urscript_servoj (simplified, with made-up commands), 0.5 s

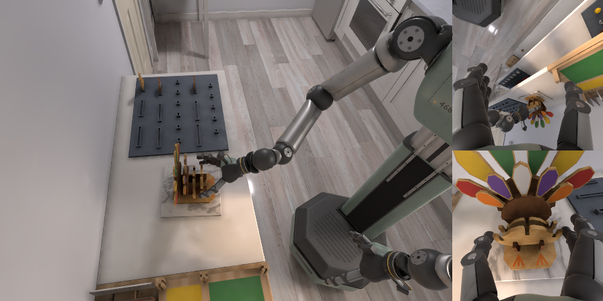R joints 15 28 -32 85 35 -48 124, 687 -387 94, 76 -43 -49, -49 -87 0, 116, tips 0 -68 146, 23 78 145, 0 66 148, -23 89 140. L joints 94 43 -110 112 -48 0 -9, 504 84 184, 10 -41 -91, 97 24 0, 126, tips 0 76 145, 23 -74 147, 0 -74 147, -23 -74 147. Torso joints 830. Base. Camera 909 57 954, -34 -48 -81, -85 53 4
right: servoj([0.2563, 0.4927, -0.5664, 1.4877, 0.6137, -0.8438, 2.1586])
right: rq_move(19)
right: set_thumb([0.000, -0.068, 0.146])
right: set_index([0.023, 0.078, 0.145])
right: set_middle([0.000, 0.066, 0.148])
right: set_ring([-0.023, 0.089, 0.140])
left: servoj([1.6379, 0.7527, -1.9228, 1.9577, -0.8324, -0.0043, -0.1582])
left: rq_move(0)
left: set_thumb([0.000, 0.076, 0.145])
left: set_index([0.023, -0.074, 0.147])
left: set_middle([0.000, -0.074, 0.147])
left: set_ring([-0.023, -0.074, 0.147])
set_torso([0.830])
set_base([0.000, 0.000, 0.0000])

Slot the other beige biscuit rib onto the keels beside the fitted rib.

right: servoj([0.2512, 0.4820, -0.5668, 1.4604, 0.6113, -0.8171, 2.1666])
right: rq_move(49)
right: set_thumb([0.000, -0.054, 0.149])
right: set_middle([0.000, 0.045, 0.151])
set_base([0.000, 0.000, -0.0001])
